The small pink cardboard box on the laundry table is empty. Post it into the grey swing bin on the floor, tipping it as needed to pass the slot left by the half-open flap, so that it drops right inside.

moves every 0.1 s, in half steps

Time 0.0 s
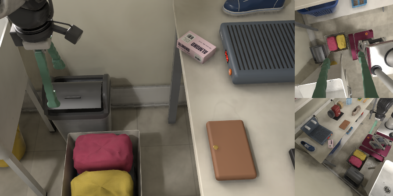C554 R451646363500600500506500400096e420553286

R497500500500500500473
R500500503
R505498509
R517500519501498499500
R528502531500496497500
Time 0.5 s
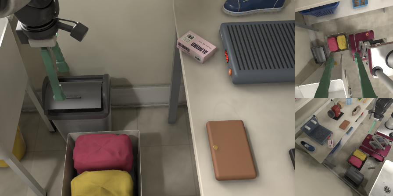C554 R454646366500600501507501400069e421554287

R540502545502496496500
R552504558503494494500
R562508568503494492500
R568512576503494489500
R572516580505492485500
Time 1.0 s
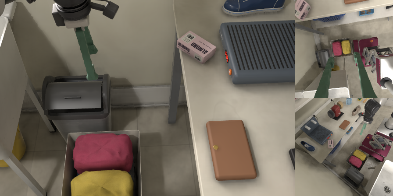C554 R469648382505600502512501401069e430559303

R574518582507492483500
R574520582508492482500
R572522580508492479500
R572524580508492476500
R571526582510492475500
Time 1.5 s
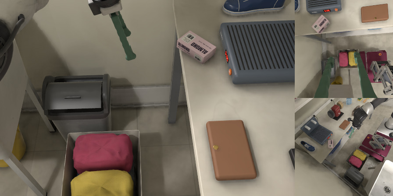C554 R492655406524597509521504402069e438571321

R572530580510492475500
R571532579508492474500
R571534576510492472500
R571536576510494469500
R573540575510494469500
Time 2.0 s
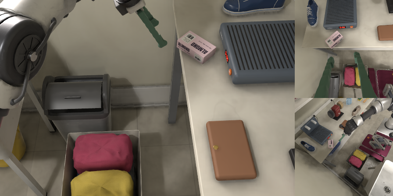C554 R512664428545588517528505404069e443586338

R571542573509492468500
R573546569510492467500
R570550566510492464500
R568550557510494464500
R561548550510494467500
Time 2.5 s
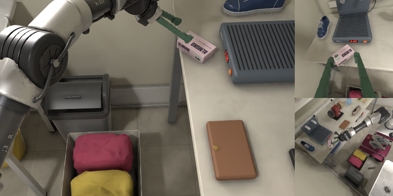C554 R533678445567569526535502406069e444609352

R552544537509494471500
R541538525505496476500
R525528515505498482500
R512516508505498488500
R504508502
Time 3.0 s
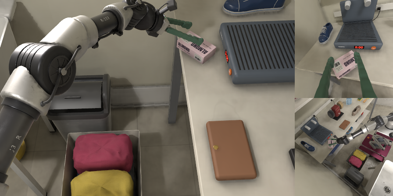C554 R542686451577556530537500407069e444624359

hold
hold
hold
hold
hold
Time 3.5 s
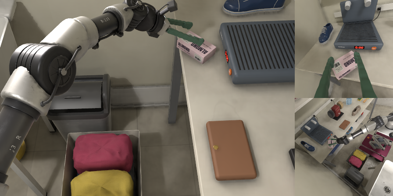C554 R542686451577556531537500407069e444625359

hold
R493498495
hold
hold
hold
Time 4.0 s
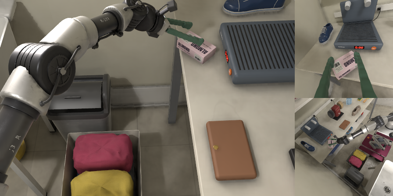C554 R542686451577556531537500407069e444625359

R497502497
R500506500
R504514502
R510522502
R510526502
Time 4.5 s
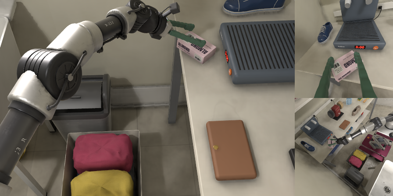C554 R544689452577556531537500407069e447629359

R506528500
R501524499
R497518497
R495512494
R493504495
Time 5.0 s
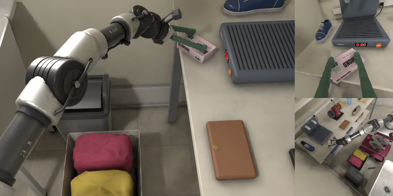C554 R546696453577556531537500407069e449636360

hold
hold
hold
R495502491500496500500
R495506488500492500500
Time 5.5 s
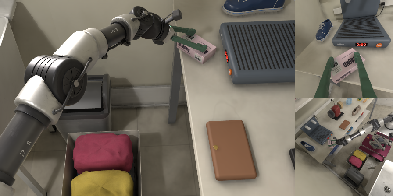C554 R546696453576556532539500408069e449635360

R494506481500488497500
R496506474500482497500
R496506466500474497500
R497508457500470497500
R492510456499468499500
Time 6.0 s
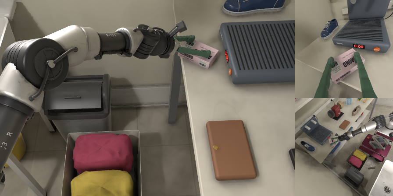C554 R547696446570553547555500417069e441621359

R492512456499468499500
R495510453500468500500
R495510453500468500500
R498510453501468499500e547512490
R498510456501468499500e557518489
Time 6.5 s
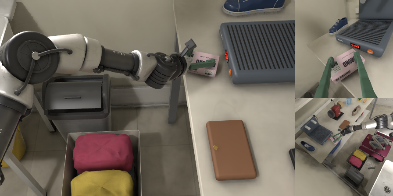C554 R547695433552550569580500440069e438619359

R498510462499472499500
R497508467499478499500
R498508477499484501500
R496508487499490501500
hold
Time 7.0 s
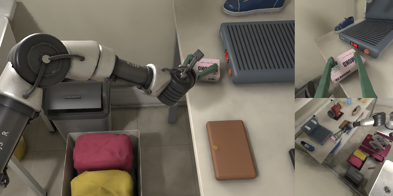C554 R547695428541549577588500453069e444617356

hold
hold
R497496497
R497486497
R497482500500504500500
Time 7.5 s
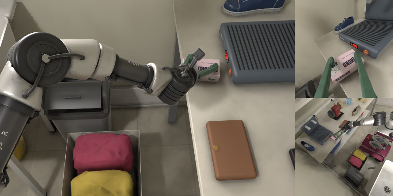C554 R547694427541550576588500452069e444616356

R496484501500508500500
R491486502501518499500
R490486501503524497500
R490490501501516499500e513496494
R494496500e552480474
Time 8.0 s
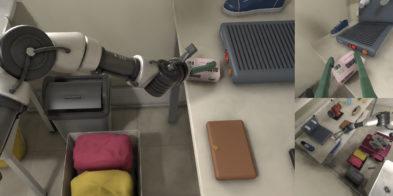C554 R546691428551549571581500441069e438612356

Re570476464
Re574478460
Re574484460
R496498498e574488460
Re574494460
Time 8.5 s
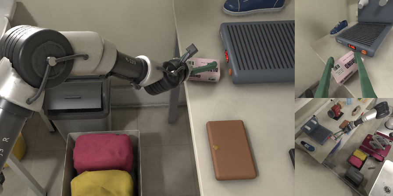C554 R547691427552548570580500440069e449603347

Re571498460
Re571502460
Re571506460
Re570508461
Re569512462
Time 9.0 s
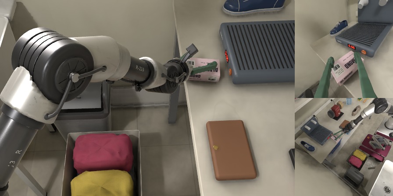C554 R547691427552548570580500440069e459599339

Re569516462
R494500500500500500500e566520462
Re564522464
Re563524465
Re561526466
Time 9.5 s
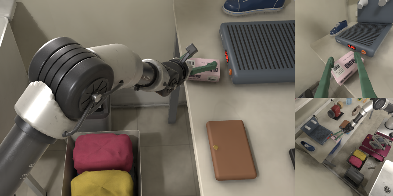C554 R547691427553548570580500440069e468598331

Re560528468
Re560530468
R494498503500502500527e548530476
R487496504501514499500
R477492504501528499500
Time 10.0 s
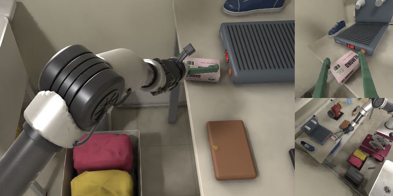C554 R545691427558548566575500434096e473598327

R471488507503536497500
R476490503503540497500
R477494502502542496500
R474494504502542496500e423542570
R471494504502540496500e449546554
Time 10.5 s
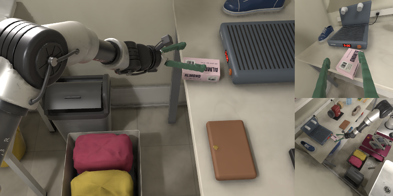C554 R539689428578546542547501412096e447600346

R475496499500540494500e471552542
R473500500500540494500
R472504501502540496500
R475504499502540496500
R475506499502540496500
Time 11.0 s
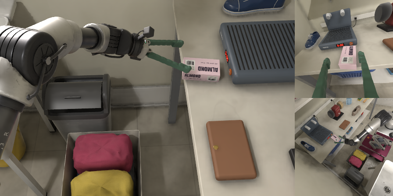C554 R533690428590543511512501401096e439611355

R479508497499536496500
R482510498499530496500
R489508497500520497500
R493506498501512499500
R496500498501506499500
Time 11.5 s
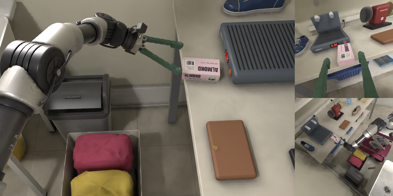C554 R530693428591541492491500400096e439626361

R496500498
hold
hold
R500500497
R506504495
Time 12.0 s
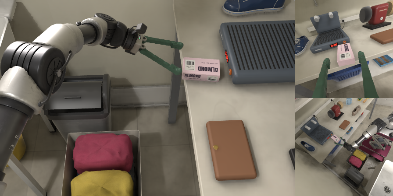C554 R530693428591541492491501400096e439627361

R513512494
R520518493
R527522492499500499500
R530524492
R529522493
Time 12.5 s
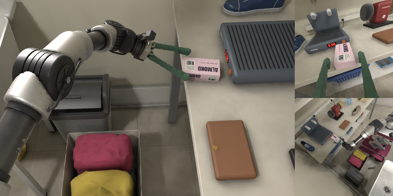C554 R537698427591540491490500400096e443632361

R526520493
R520516495
R513512496
R507506496
R503502497
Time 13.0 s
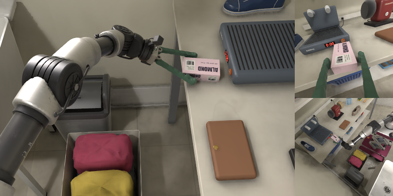C554 R543703426591540491490500400096e447637361

hold
hold
R496498496500500500481
hold
hold
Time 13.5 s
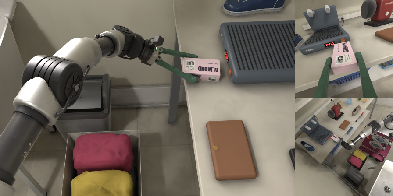C554 R543703426591541491491500400080e447637361

hold
hold
hold
R496490498
R497478497
R496458496
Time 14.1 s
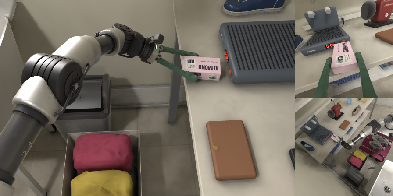C554 R543700426591540491491500400079e447636361

R493444493
R488438489e505466490
R485440486
R485456486
R491476490
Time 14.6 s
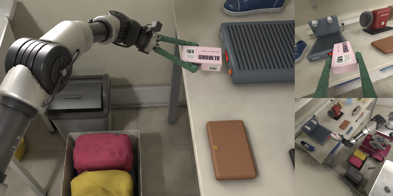C554 R541687423591540492491500400079e444622358

R493488495
R494494497
hold
hold
R489498502500498500500
R474498507500492500500
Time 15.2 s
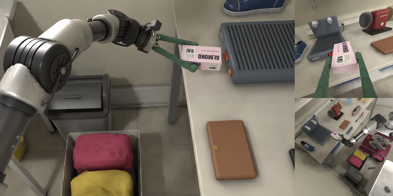C554 R540685423591541492491500400079e443620358

R453500513500486500500
R434502519500480503500
R411504527500474503500
R398506527500468503500
R390512527498466504500
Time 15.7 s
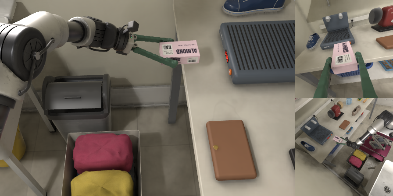C554 R521687429590542512513500401079e432608356

R390516524498466504500e459468491
R391520520498466504500
R389524517497464503500
R389528511499464501500
R391534507500464503500
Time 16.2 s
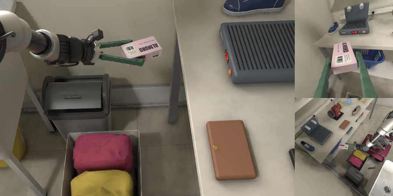C554 R491693434580544541546499411079e417598352

R391538504500464503500
R394540502499466501500
R394546499499464501500
R397552496500464500500
R398556492500464500500
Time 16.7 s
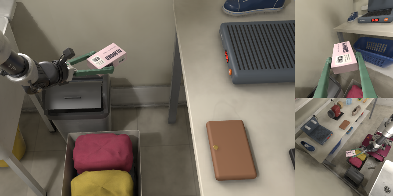C554 R462705434561545565573500431079e410598352

R403560491501464501500
R409564488501464501500
R413570484500464500500
R417576483500466500500
R420580483503466500500
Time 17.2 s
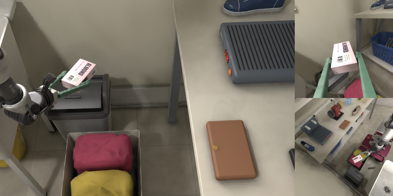C554 R437724430536545581591500459079e410609359

R427584482503466500500
R434590481503468500500
R443594481503470500500
R450598483503470500500e521606524
R458600487503472500500e522610518
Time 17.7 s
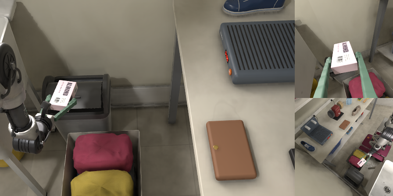C554 R420749425511543590599501487079e410635367

R468598488503476497500e519610512
R479590492503480497500
R488572495503484500500
R494550497500490500500
R497528500500494500500
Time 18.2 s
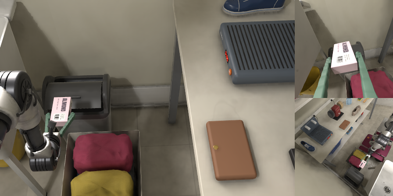C554 R415771424496541591600500504079e412658368

R499512499
hold
hold
R499498501
hold
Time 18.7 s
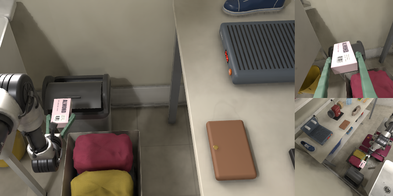C554 R415773423495541591600500505079e412660368

hold
R499498501
hold
R499500501
R499500501
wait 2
R499502499
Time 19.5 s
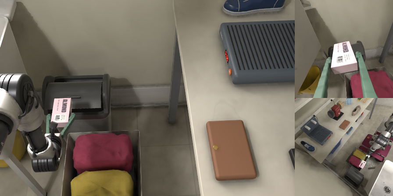C554 R415773424495541591600500505079e412660368

R499512499e511516501
R499526501e511530501
R497542500e514544501
R499548501e518554500
R499556499e518562500
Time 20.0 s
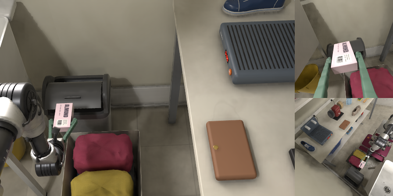C554 R415783424495541591600500505079e412669368

R499552499e516556499
R497546500e516550499
R499542501e516546499
R500538500e516540499
R499532501e516536499
